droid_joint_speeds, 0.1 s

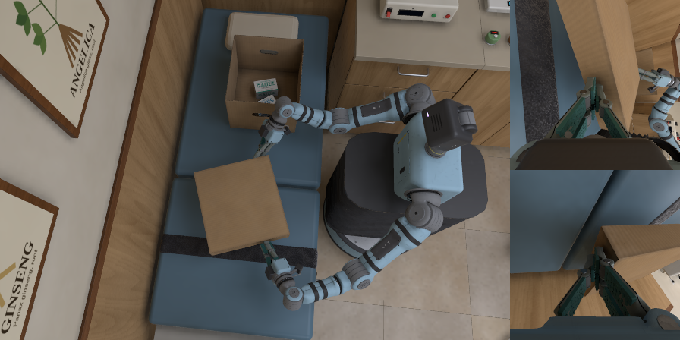R joints 58 -8 65 25 -95 -12, 598 -28 740, 36 53 -76, -51 80 31, 0. L joints 44 39 55 90 -90 -5, 534 321 724, 44 -78 -45, -10 -54 83, 0. Torso joints 70. Camera 523 546 2211, 5 -33 -94, -99 -10 -2

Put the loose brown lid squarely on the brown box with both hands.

[0.38, 0.23, -0.11, 0.10, -0.23, 0.16, 1.00, 0.39, -0.22, 0.05, -0.19, -0.14, 0.33, 1.00, 0.000]
